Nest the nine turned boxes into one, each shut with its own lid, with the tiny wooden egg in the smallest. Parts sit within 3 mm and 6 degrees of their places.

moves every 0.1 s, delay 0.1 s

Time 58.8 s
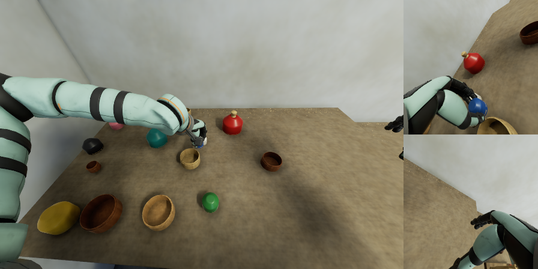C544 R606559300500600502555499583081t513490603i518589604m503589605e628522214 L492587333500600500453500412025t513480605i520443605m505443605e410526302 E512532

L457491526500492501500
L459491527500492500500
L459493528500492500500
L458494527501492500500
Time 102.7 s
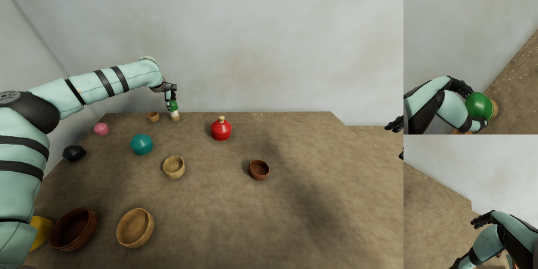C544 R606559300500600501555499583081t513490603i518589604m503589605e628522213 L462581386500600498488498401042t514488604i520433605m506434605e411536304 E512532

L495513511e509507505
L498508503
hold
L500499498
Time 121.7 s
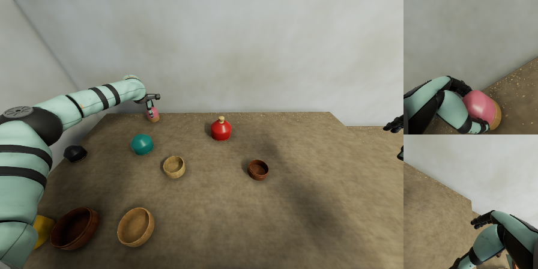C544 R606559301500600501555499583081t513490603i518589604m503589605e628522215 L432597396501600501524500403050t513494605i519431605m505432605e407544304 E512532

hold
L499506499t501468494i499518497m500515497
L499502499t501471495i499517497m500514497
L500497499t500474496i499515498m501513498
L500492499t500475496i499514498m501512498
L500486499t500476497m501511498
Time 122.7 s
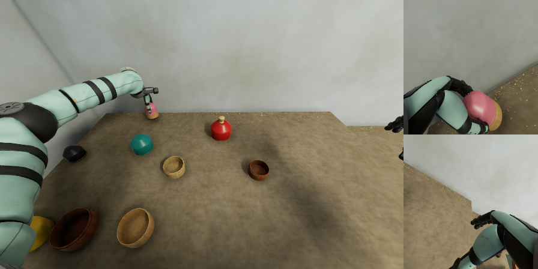C544 R606559300500600502556499583081t513490603i518589604m503589605e628522214 L432590395501600500524500403051t512495604i521431606m506432605e406541303 E512532

hold
Lt502478497
hold
Lt502478498
L505498495500501500500
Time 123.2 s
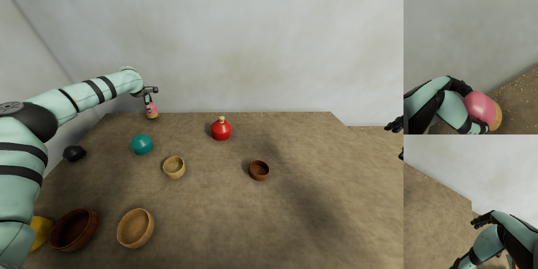C544 R606559300500600501555499583081t513490603i518589604m503589605e628522213 L432590395501600500524500403051t512495604i520432606m506432605e407540303 E512532

L511498491500503500500
L520497485500505500500
L529496478500508499500
L536496473500510499500
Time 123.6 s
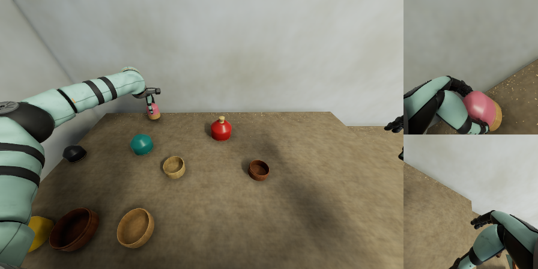C544 R606559300500600501555499583081t513490603i518589604m503589605e629522213 L437589391500600500520500402051t512495604i520432606m506432605e405540302 E512532

L540496470500510500500e499492498
L542495469500510500500t503478498m499510498
L542493468500511500500
L542492468499511500500
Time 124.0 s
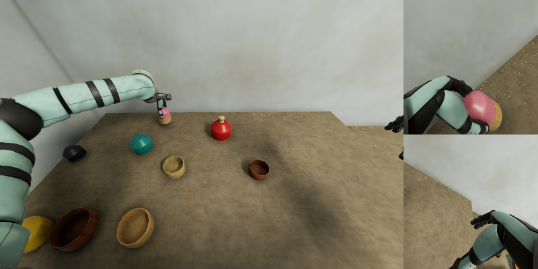C544 R606559300500600501555499583081t513490603i518589604m503589605e628522213 L454588379500600501505501400051t512495604i520432606m506432605e403536300 E512532

L542493468499511499500
L542494467500511499500
L542493467500511500500
L542492468499511500500
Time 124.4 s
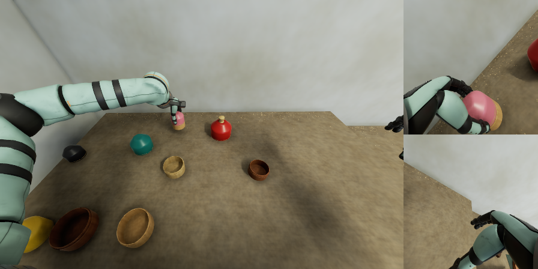C544 R606559300500600501555499583081t513490603i518589604m503589605e628522213 L473586365501600501488501401051t514495605i520432606m505432605e406534301 E512532

L542493469499511499500
L541494469500511499500
L541495467500511500500e524494509
L540494467500511500500
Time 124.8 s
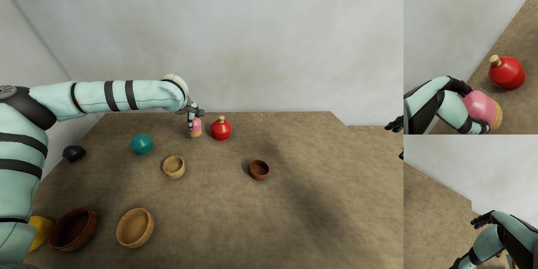C544 R606559300500600501555499583081t513490603i518589604m503589605e628522214 L492583351501600501471501404051t514495605i520432606m505432605e413533305 E512532

L539493469500510499500
L540492469500510499500t500478498
L541492468500511500500
L541494468500511500500
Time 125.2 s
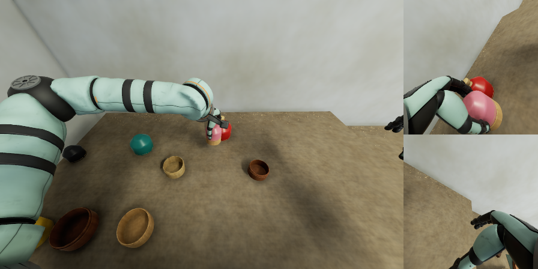C544 R606559300500600501555499583081t513490603i518589604m503589605e628522214 L510581337501600501456502410051t514495605i520432606m505432605e425530308 E512532

L540495468500511499500
L540497468500511499500
L540500469500511499500
L537503472500510499500
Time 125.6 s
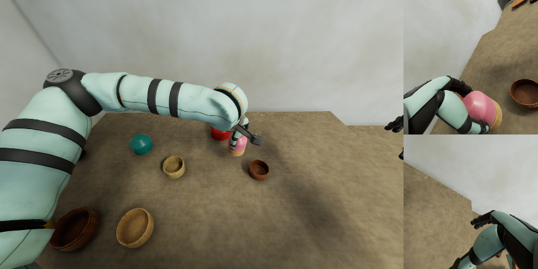C544 R605559300500600501556499583081t513490603i518589604m503589605e628522214 L529580323501600501442502419051t513495605i520432606m505432605e440529310 E512532

L533507475500509500500
L523510482500506500500
L512511490500503499500
L504507495500502499500
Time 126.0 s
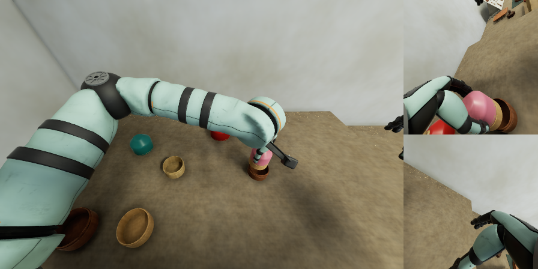C544 R605559300500600501556499583081t513490603i518589604m503589605e628522214 L544583313501600501432501427051t513495605i520432606m505432605e454531310 E512532

L500502498
hold
hold
hold
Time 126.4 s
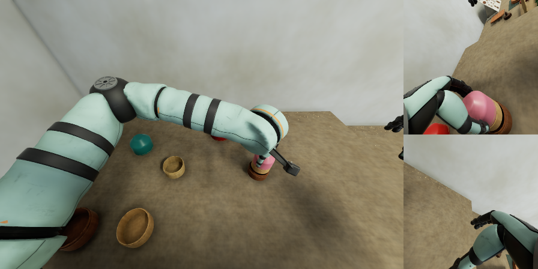C544 R605559300500600501555499583081t513490603i518589604m503589605e628522214 L545586311501600501430502428051t513495605i520432606m505432605e455533310 E512532

hold
L498498499
L497498499
hold
hold
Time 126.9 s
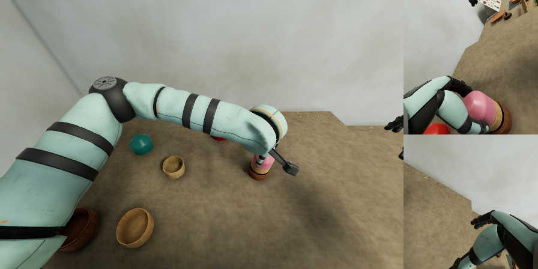C544 R605559300500600501555499583081t513490603i518589604m503589605e628522214 L545586312501600501430502428051t513495605i520432606m505432605e455533311 E512532

L499501500
L500505500501500500500
L500510500
L499515500
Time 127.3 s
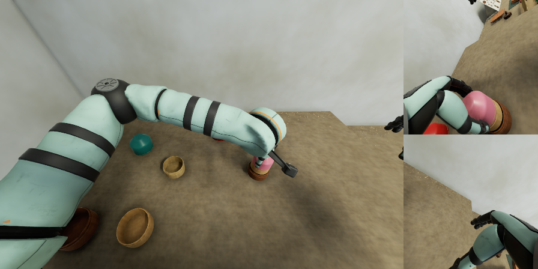C544 R605559300500600501555499583081t513490603i518589604m503589605e628522214 L545588312501600502430502428051t513495605i520432606m505432605e455534311 E512532

L498516499
L498514498t500484499i499509499m501507499
L499507498t500494500i500503500m500502500
Lt500501500i500499500m500499500
